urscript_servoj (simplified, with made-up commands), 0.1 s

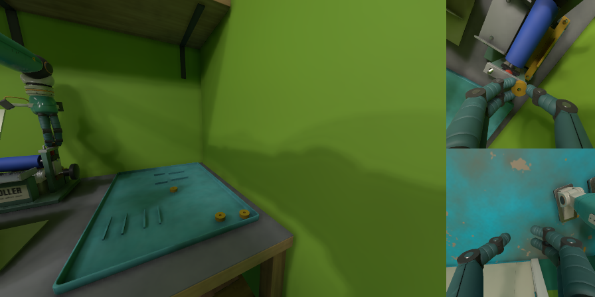R joints -1 34 -76 53 -31 -18 37, -83 -337 347, 0 0 -100, 34 94 0, 33, tips 0 -26 146, 12 24 147, -12 24 147. L joints 116 128 -125 45 -66 84 38, 102 827 973, 1 0 -100, -22 98 0, 13, tips 0 16 144, 12 -15 146, -12 -15 145. Torso joints 449. Base. Head 46 11. Camera 170 67 1047, 68 70 -19, 72 -70 0
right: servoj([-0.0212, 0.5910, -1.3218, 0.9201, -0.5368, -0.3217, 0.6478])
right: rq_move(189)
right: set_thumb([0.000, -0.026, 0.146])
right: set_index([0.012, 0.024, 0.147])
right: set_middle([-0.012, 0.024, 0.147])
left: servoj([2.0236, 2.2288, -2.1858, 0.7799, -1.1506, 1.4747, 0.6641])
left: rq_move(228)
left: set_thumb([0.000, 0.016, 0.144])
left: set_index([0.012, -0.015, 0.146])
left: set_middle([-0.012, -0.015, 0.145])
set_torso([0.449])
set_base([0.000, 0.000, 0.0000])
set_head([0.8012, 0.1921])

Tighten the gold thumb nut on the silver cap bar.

right: servoj([-0.0216, 0.5904, -1.3210, 0.9187, -0.5383, -0.3203, 0.6485])
right: rq_move(188)
left: servoj([2.0271, 2.2299, -2.1830, 0.7840, -1.1582, 1.4777, 0.1773])
left: rq_move(255)
left: set_thumb([0.000, -0.011, 0.130])
left: set_index([0.012, 0.006, 0.136])
left: set_middle([-0.012, 0.006, 0.136])
set_head([0.8012, 0.1907])
